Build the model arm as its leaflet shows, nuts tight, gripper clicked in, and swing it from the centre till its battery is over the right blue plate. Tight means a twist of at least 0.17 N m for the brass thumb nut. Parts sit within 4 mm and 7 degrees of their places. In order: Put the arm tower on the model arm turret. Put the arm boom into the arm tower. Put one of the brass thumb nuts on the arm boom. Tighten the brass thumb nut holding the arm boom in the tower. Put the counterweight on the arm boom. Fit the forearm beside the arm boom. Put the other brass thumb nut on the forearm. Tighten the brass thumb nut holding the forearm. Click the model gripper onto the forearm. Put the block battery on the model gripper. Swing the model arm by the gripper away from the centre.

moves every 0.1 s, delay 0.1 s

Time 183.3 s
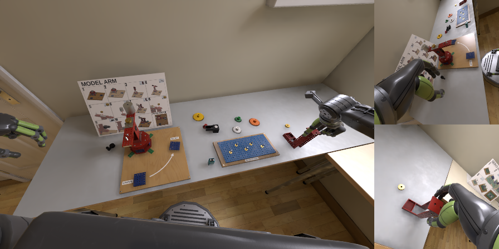C550 R645615336499600500598501521062t515508625i524585626m507585625r490540566l478539560e629550256 L386574295500600501428500431040t515481625i523426625m506425626r490460566l479461560e372544208 E505550

Rt500505500i500496500m500495500
hold
Ri500496500m500495500
Rt500504500i500496500m500495500
Rt500504500i500495500m500495500
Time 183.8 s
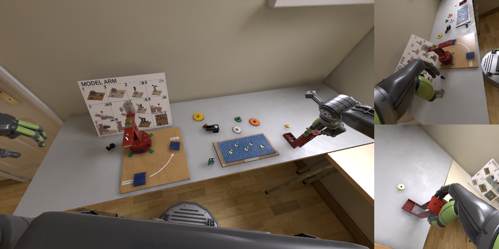C550 R645615336499600500598501521053t515513625i524581626m507580625r490540566l478539560e629550256 L386574295500600501428500431040t515481625i523426625m506425626r490460566l479461560e372544208 E505550

Rt500504500i500495500m500495500
Rt500504500i500495500m500495500
Rt500504500i500494500m500495500
Rt500504500i500494500m500495500
Rt500505500i500494500m500495500
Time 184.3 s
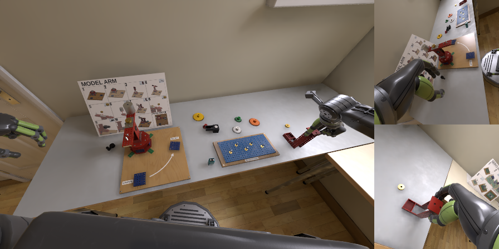C550 R645615336499600500598501521039t515519625i524573626m506572626r490540566l478539560e629550256 L386574295500600501428500431040t515481625i523426625m506425626r490460566l479461560e372544208 E505550

Rt500500499i500494500m500500499
Rt500510498i500495498m500496498l501500499
Rt501520495i499492497m499491497r500500497l501500497
Rt502529492i498489496m499488496
Rt503527493i498488497r500500497l501500497
